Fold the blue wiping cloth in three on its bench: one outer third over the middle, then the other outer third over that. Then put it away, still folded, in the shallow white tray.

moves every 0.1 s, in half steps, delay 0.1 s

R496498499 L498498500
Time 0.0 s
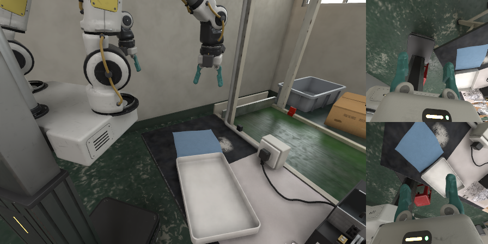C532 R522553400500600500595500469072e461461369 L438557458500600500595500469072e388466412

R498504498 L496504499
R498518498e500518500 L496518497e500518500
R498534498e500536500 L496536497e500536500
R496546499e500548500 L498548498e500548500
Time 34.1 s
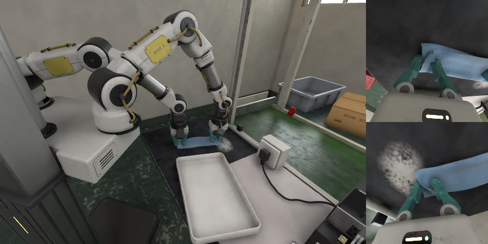C532 R537625412495600499401495484016e497509401 L497625405505600501599495515016e432527394

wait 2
R492504499500500498492 L504506501500500500492
R488506498500500498492 L508508501500500500492
R488506498500500498492 L506508501500500502492
R492506499500500500500 L502508500
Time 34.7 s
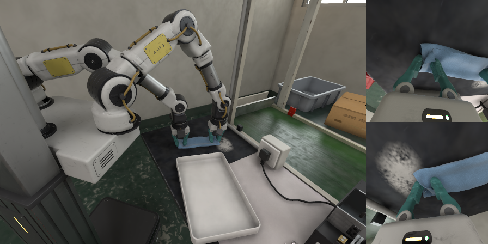C532 R536625412496600499401495484013e496508401 L498625405505600501599495515015e432527394

L500508500500500502493
R498504500500500500495
hold
hold
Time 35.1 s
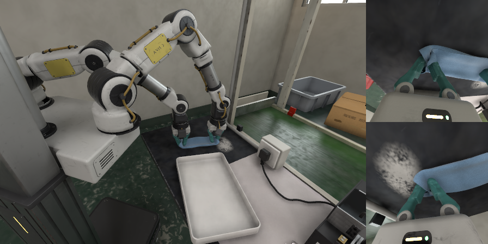C532 R536626412495600499401495484003e496508401 L499626405505600501599495515004e433529394

R498504498
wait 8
R498482500500500498500 L496484499501500504500
R498462500501500494500 L496464499501498506500
R498444500503502492500 L496444499499498506500
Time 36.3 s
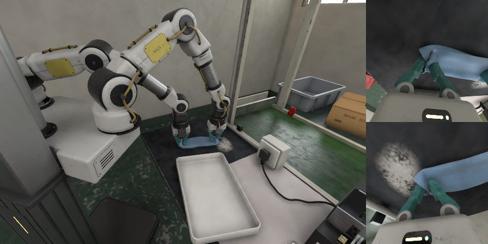C532 R536624412496600499401496484002e496507401 L499624406503600501599497515004e432528394

R496444497501502494500 L494444499499500506500
R498462498501500496500 L496462499499500506500
hold
R500498500500500500500
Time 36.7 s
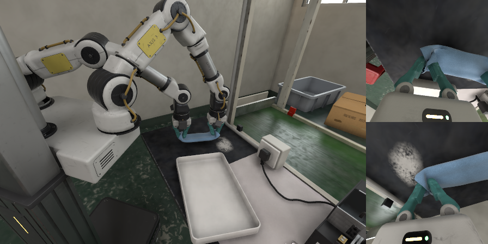C532 R535615411500600500401500484002e490500399 L498615406500600501599500516004e431523394

hold
L496498497
hold
hold
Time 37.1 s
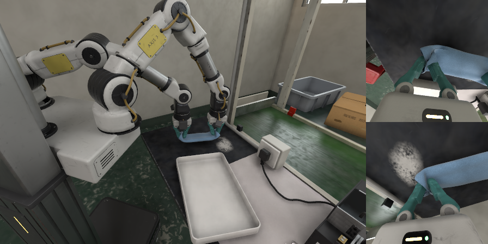C532 R536615411500600500401500484002e490500399 L498615406499600500599501516004e431524394

L496498497
hold
hold
hold
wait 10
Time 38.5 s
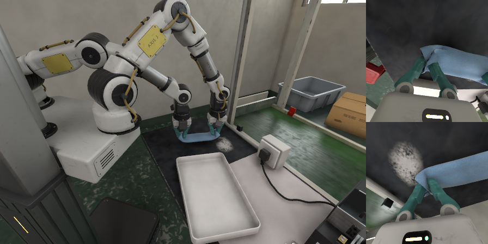C532 R536615411500600500401500484002e490500399 L498615405499600500599501516004e431523394

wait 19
R499490482500508500500 L497492491497508495500
R500482464500518500500 L498484486493518493500
R499476445500526500500 L497476479490526490500
R499474433500530500500 L498472475490530488500
R498478427500532500500 L501476470490534488500
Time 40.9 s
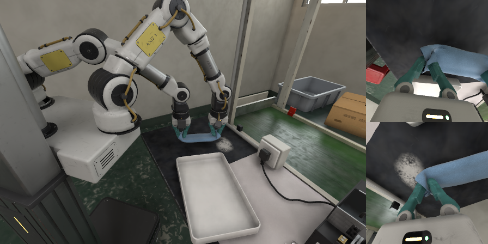C532 R536612405500600500400500495002e490497396 L498613403503600496600497506004e430520395

R497482422498534500500 L503480468490534488500
R495488422498536500500 L506488465490534486500
R494492420500536500500 L508490463493534485500
R492494417500536500500 L509494461493534485500
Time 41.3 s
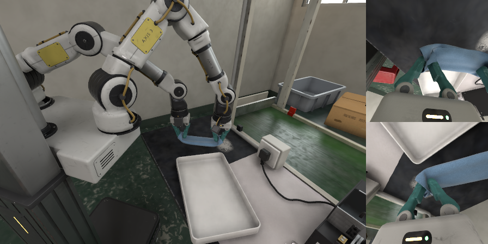C532 R536609390500600500402500518002e489493390 L499609397511599488598487482004e428515397

R494494416500536500500 L509494459493534485500
R492496417500536500500 L507496461493536485500
R492496417500536500500 L509496459493536485500
R490498417500536500500 L511496459494534485500
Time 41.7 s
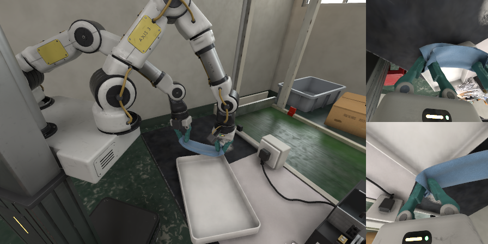C532 R535608373500600500409500542002e491492383 L502608389517596480588476460004e427514399

R488498415498536500500 L512496455496534485500
R486500414498538500500 L514498452499536484500
R484500414500538500500 L517500450501536484500
R482500416500538500500 L519500450501534484500
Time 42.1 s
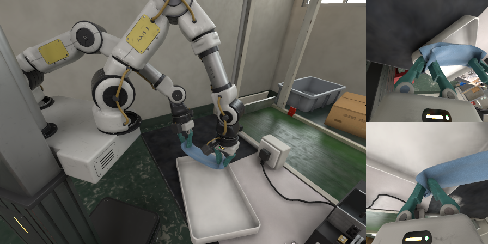C532 R533608356500600500423500564002e493491377 L505608380521594473573466440004e428516400

R482502416500538500500 L519502448503534484500
R482504416500536500500e519510459 L519504447503534484495
R484508416498534500500e520514457 L518508444502532486500
R486510427498528500500 L515510450504526489500
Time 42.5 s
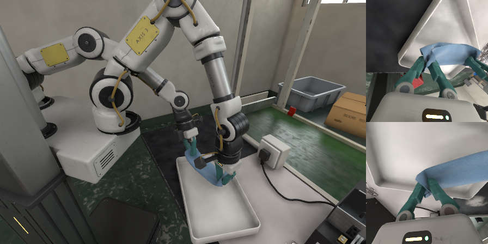C532 R530609339500600501443500582002e497493369 L509609369524592469552461424003e430520397

R488512441500522500500 L512512455504520490500
R494506466500512500500 L504506474503512494500
L500502490
R498498500
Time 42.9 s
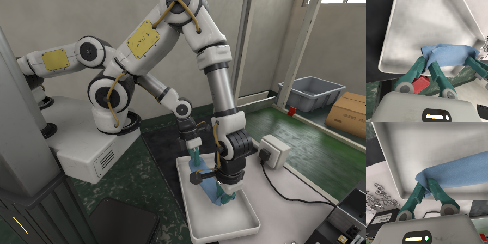C532 R528612327500600501457499590002e500495363 L512611360525591468538460416002e432525393

hold
hold
hold
hold
